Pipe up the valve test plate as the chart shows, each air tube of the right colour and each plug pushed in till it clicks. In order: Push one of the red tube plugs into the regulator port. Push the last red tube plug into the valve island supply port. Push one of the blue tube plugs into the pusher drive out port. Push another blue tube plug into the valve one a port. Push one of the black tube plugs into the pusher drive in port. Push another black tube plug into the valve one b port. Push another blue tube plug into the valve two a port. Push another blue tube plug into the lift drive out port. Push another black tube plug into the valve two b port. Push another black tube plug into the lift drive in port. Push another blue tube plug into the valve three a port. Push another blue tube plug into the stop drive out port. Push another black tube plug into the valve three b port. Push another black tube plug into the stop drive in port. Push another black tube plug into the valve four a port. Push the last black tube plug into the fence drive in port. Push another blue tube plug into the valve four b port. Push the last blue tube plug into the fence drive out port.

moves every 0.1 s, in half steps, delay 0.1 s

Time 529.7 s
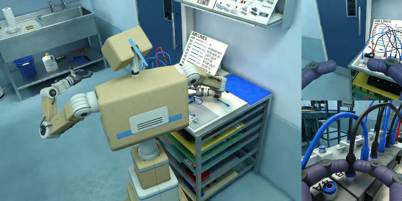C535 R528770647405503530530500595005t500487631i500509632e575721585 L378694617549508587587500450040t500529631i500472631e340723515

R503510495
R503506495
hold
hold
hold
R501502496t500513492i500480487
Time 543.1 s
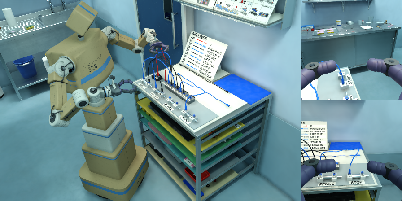C535 R453695565591508542542500409040t500471630i500528630e345720536 L495694652526508404403500474040t500529631i500472631e450723752

B489523452
B491517464
B494512475
B497507485
hold
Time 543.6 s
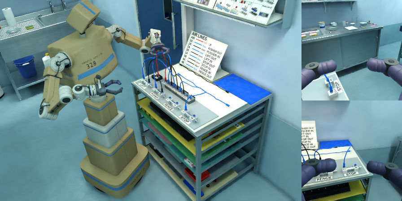C535 R437695565596508527527500404040t500471630i500528630e325720553 L493694644510508401400500490040t500529631i500472631e464723750

hold
hold
hold
hold
hold
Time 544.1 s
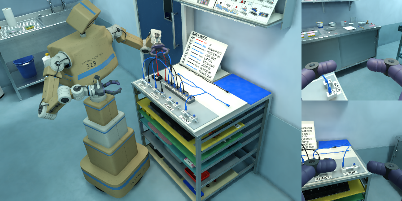C535 R436695564596508526526501403040t500471630i500528630e324720554 L493694643509508401400500491040t500529631i500472631e465723750

hold
L500498508490504500500
L503498524484508500500
L509500566498512498500
L515500605516516498500
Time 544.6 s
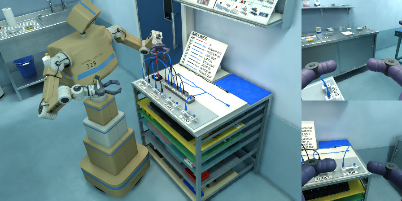C535 R436695564596508526526501403040t500471630i500528630e324720554 L493694647505502400400499495040t500529631i500472631e462725751

L519504621527518500500
L520508625531516499500
L520510625531514499500
L517510621531512499500e491392572
L516514619532508497500e482382567
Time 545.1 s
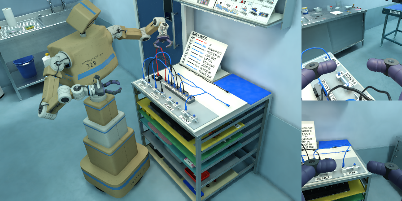C535 R436695564596508526526500403040t500471630i500528630e324720554 L499698679492526404400500508040t500528631i500472631e463706772

L516520617532504497500e479384554
L516528617532502497500
L513534612534502496500
L515542611534500496500
L515550611536498496500e492418502
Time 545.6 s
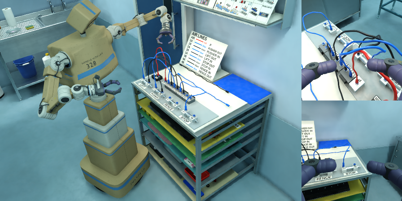C535 R436695564596508526526500403040t500471630i500528630e324720554 L504707711491552415401500511040t500528631i500472631e459680784

L511554606536498496500e489414498
L510556608540496495500e487414495
L509562605544494496500e491428488
L508568601548494495500e499452486
L508576592551494497500
